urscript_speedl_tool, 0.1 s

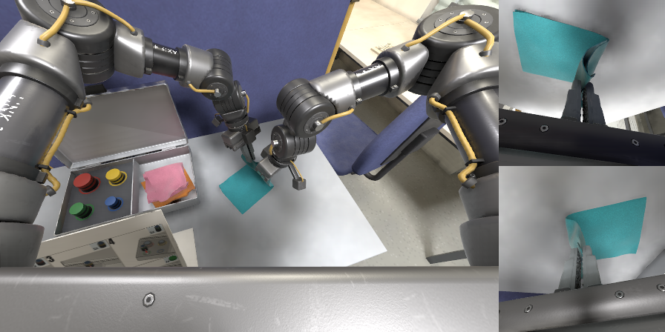R 58 503 310, -16 97 19, -73 1 -68, 5. L 3 504 371, 28 93 -25, 70 -2 71, 5. Base. Head 0 56. Camera 604, 0 83 56, 100 0 0

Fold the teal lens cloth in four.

speedl(in_tool([0.003, 0.084, 0.031, 0.08, 0.06, -0.06]), a=5) # right
rq_move(255) # right
speedl(in_tool([0.015, -0.088, 0.027, -0.09, -0.01, 0.16]), a=5) # left
rq_move(255) # left
set_base([0.000, 0.000, 0.00])
set_head([0.00, 0.00])
